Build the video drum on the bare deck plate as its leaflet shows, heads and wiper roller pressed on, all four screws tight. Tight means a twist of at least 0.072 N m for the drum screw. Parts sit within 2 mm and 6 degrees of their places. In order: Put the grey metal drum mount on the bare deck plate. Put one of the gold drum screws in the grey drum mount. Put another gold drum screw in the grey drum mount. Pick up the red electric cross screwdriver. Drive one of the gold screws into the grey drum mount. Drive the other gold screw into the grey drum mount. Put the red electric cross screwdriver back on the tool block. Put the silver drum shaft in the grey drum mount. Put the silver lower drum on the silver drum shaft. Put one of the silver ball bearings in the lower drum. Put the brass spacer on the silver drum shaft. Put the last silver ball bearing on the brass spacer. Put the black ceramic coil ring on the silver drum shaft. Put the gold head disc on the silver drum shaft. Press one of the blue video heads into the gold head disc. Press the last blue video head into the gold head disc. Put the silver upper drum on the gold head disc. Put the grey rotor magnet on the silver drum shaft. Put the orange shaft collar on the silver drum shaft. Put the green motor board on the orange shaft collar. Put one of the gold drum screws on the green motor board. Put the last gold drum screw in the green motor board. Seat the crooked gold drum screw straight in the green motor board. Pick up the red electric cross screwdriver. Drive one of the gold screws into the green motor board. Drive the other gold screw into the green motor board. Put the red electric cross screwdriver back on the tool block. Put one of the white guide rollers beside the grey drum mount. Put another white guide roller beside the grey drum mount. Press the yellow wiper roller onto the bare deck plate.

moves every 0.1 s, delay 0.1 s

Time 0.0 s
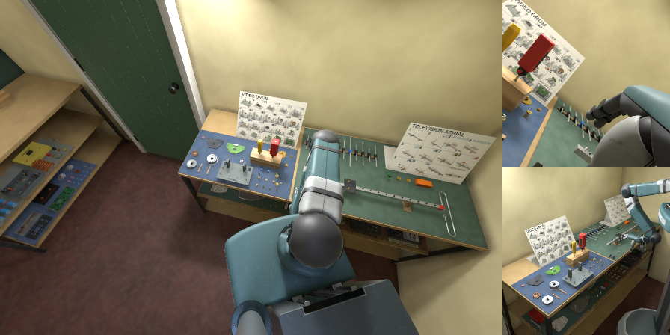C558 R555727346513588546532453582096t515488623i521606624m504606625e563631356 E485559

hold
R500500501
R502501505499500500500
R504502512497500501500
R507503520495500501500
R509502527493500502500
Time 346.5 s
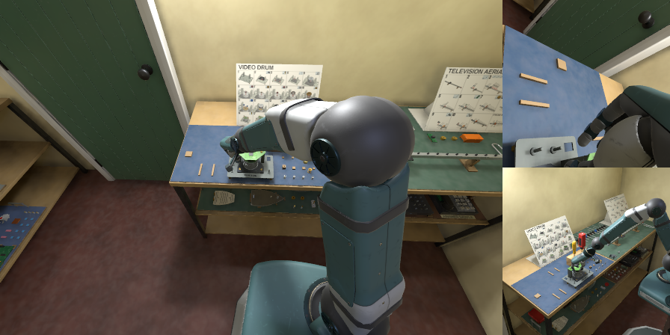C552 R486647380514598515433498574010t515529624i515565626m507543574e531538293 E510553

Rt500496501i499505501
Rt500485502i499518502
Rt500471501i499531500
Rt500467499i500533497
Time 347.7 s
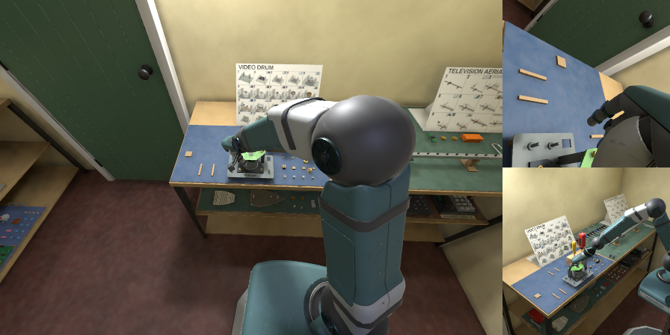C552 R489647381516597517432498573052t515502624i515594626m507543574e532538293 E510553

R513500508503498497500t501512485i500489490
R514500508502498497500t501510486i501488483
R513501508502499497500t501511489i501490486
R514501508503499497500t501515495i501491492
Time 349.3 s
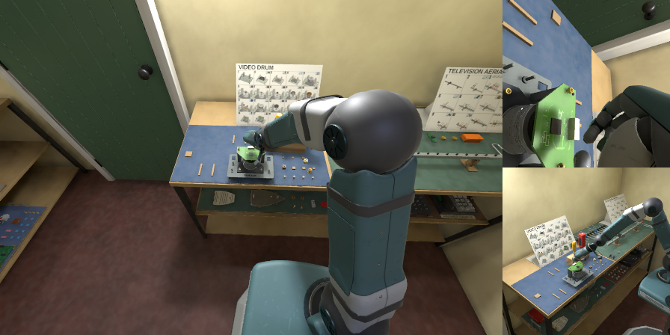C552 R511648395530589533427499568005t517532606i518562608m506543574e537539299 E510553

R514504507502499497500
R513505507503499497500
R510506506
R507506504501500499500
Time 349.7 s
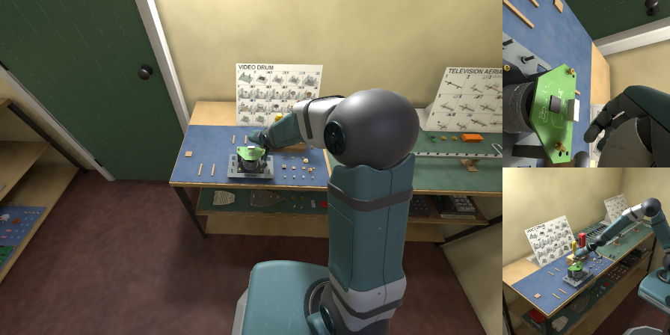C552 R516650398533587536426500567006t517532606i518562608m506543574e538541301 E510553

hold
R502501500
hold
R500500500
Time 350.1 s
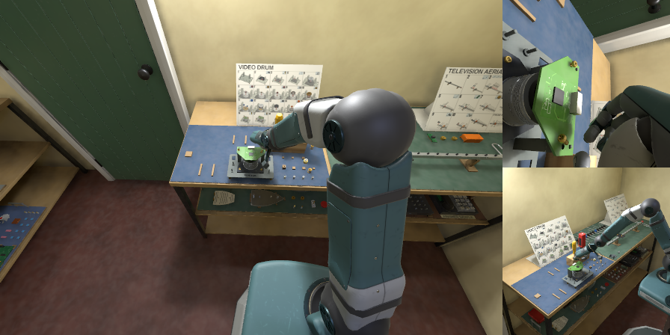C552 R517651398534587537426500567006t517532606i518562608m506543574e538541302 E510553

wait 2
R500502499501499500500
R499503498502499500500
R498505497503498499500
R497505496504497499500
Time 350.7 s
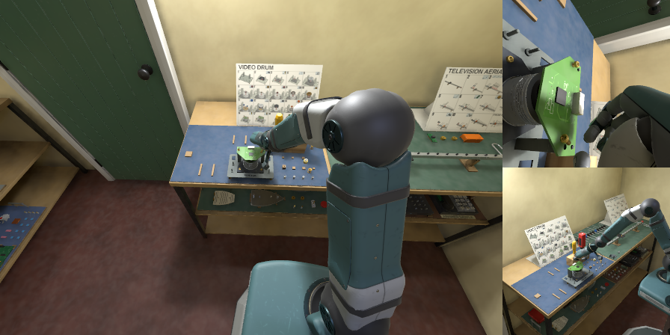C552 R517652398533586539425499567006t517532606i518562608m506543574e538541302 E510553

R497504497504498499500
R498504498502499500500
R499506500
R500508500
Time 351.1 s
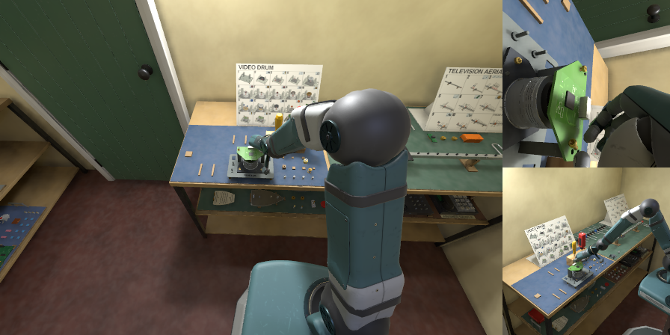C552 R516654397533584543424497564006t517532606i518562608m506543574e537542303 E510553

R500507500
hold
R500503500
hold
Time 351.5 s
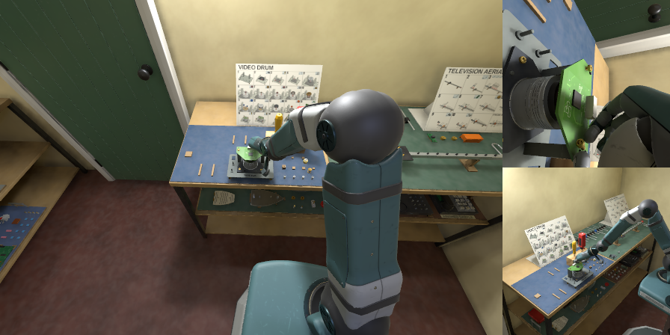C552 R515656397533584543424496565005t517532606i518561608m506543574e537543304 E510553

hold
R502501499t500501500i500499500
R502500499t501504499i501497499m500500498
R502500499t501507497i501494497m500500497
Rt501508497i501493497m500500497
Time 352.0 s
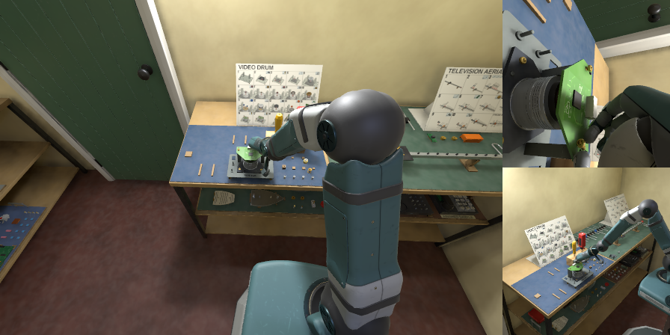C552 R516656397533584543424497565002t518534606i518559607m506543573e537542304 E510553

Rt500498501i500502501m500500502
R501501500i499504503m500500502
R500502500i499505503m500500502
R500502500m500501501
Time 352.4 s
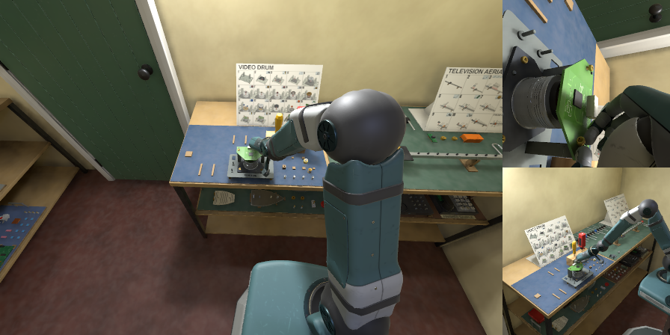C552 R516656396533584543424497565001t518535605i518559607m506543573e537543304 E510553

hold
Rt500499501
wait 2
Rt500501502i500499501
Rt500504501i500496501
Ri500495500
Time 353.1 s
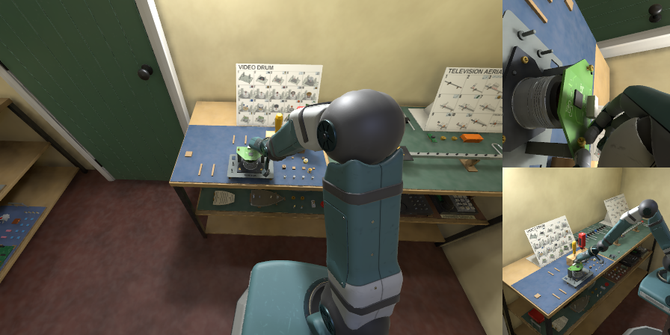C552 R516656397533584543424497564000t517536606i518559608m507544574e537543304 E510553

Ri501495500
Rt500502500i500495500
Ri500495500
R501502500t500498500i500499500
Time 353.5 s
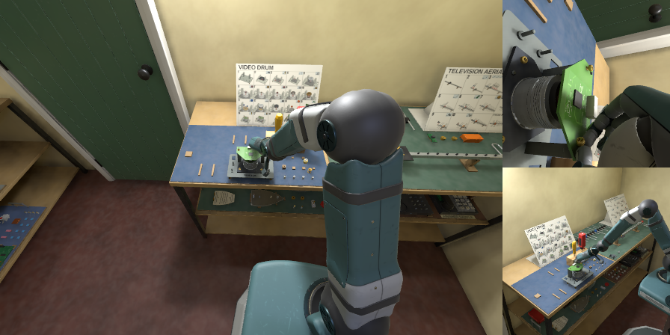C552 R516656397533584543424497564000t517539607i519553608m507544574e537543304 E510553

Rt501501499i501497499m500500499
Rt501503498i501496498m500500497
Rt501504498
Rm500500497
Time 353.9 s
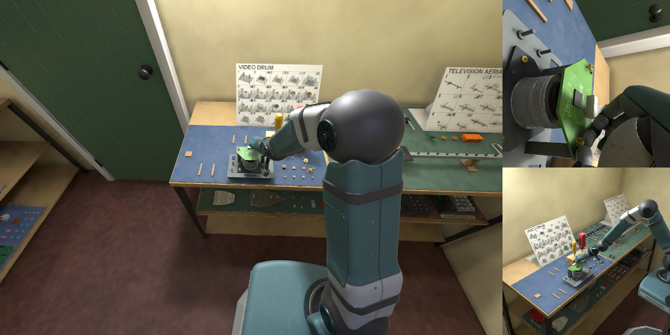C552 R516656397533584543424497565000t518538606i519552607m507544571e537543304 E510553

Rm500500497
Rm500500497
Rm500500497
hold
R500500500m500500497
R500499500
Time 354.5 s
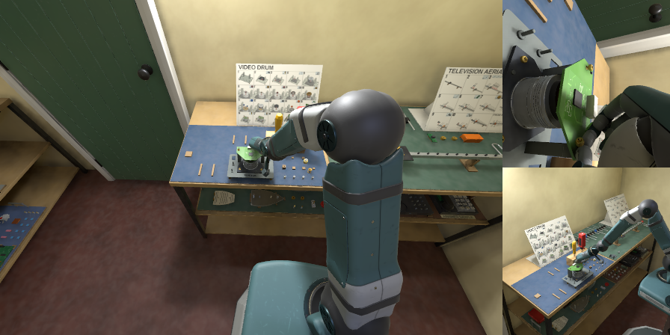C552 R516656397533584543424497565000t518538606i519552607m507544566e537542304 E510553

R500498500m500500497
R501496499t500502499i500498499m500501498
R501494499m500500501
R500493500m500500503
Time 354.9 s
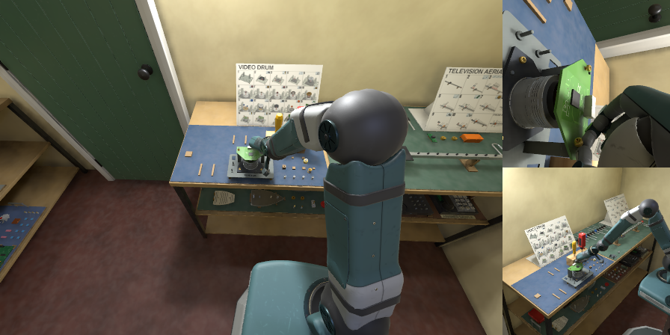C552 R516654396533584543424497565000t517538606i519552608m507544564e538542303 E510553

R500493500
R500493500m500500502
R500493500
R500495500
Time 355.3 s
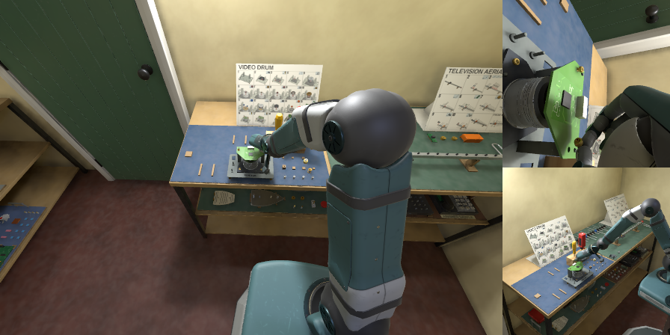C552 R516651396533584543424497564000t517538606i519552607m507544567e538540301 E510553

hold
hold
R502500500500501500500
R504500499499502501500
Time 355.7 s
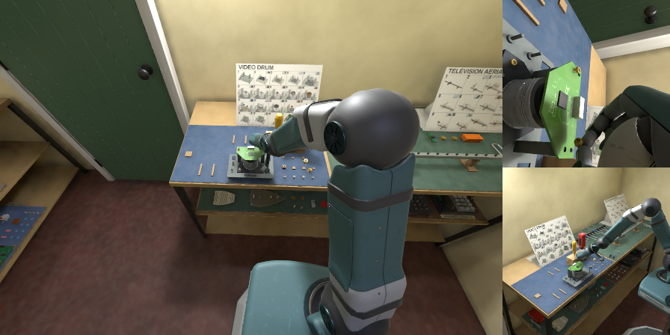C552 R516651396533584543424497565000t517538606i519552607m507544567e538540300 E510553

R507500498497504502500
R509501497496506503500
R511501497496507504500
R513501496495509505500
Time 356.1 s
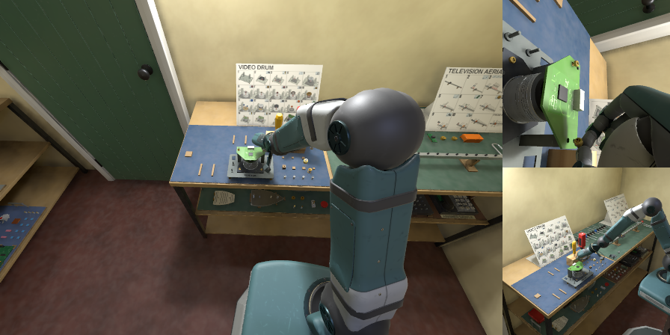C552 R520651395532588536429497571000t517538606i519552607m507544567e540540300 E510553

R514501497494510506500
R514501497494510506500
R514501497495510506500
R514501497495510506500
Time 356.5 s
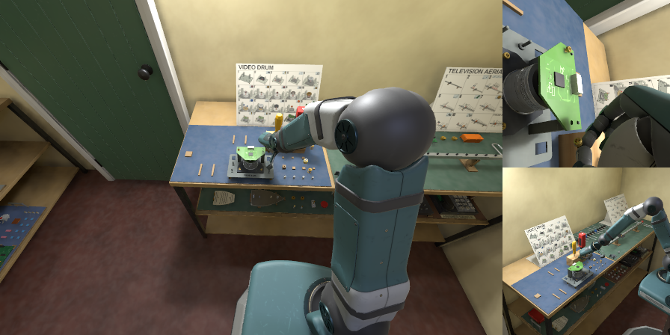C552 R525652393528593524441497581000t517538606i519552607m507544567e542539299 E510553

R513501497495511506500
R512501497495511507500
R512502497495512507500
R512502497496512507500
